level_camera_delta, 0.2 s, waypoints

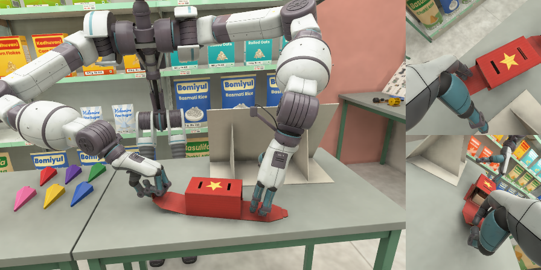R -176 439 660, 12 99 -2, 97 -12 -20, 0, tips 24 46 132, 27 69 135, 9 54 83. L 144 398 635, -11 79 60, 26 -56 79, 119, tips 21 14 152, 30 -130 154, 6 -130 155. Base. Camera 463, -2 34 94, 100 6 0

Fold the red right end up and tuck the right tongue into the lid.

R499505499501500506500t500499501i500498500m500501498 L500507503504501500500t500500500m500488498 B500500500
